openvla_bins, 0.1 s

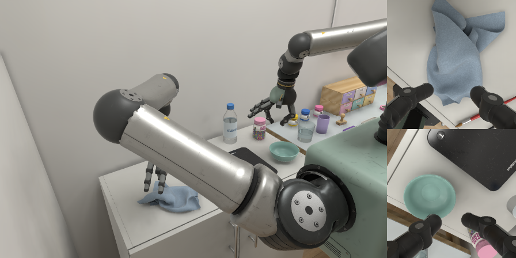R 320 -32 1082, -1 81 59, -94 -21 27, 21, tips 0 -20 145, 23 102 129, 0 19 146, -23 102 129. L -90 142 941, 6 87 50, 29 -49 82, 40, tips 0 30 145, 23 -103 129, 0 -27 147, -23 -103 129. Camera 1510, -5 -87 -49

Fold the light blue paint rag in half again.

128 128 128 128 128 128 42 128 128 128 128 128 128 128 128 128 128 128 128 109 126 130 127 125 126 81 128 128 128 128 128 128 128 128 128 128 128 128
